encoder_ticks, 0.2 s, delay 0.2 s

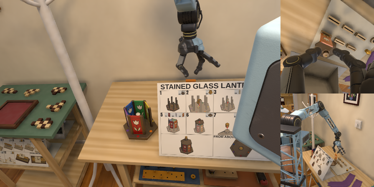R joints 6 77 -30 84 50 36 53, 684 -337 173, -9 -1 -100, -39 -92 4, 29, tips 0 -27 176, 30 125 157, 0 25 179, -30 125 157. Torso joints 886. Camera 143 308 680, 69 -42 -60, -59 -79 -13
2119,2925,1710,3009,2618,2455,2653,29,0,-27,176,30,125,157,0,25,179,-30,125,157,886

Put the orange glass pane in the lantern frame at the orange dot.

2101,2937,1715,2983,2485,2452,2460,16,0,-21,175,30,124,158,0,17,178,-30,124,157,887
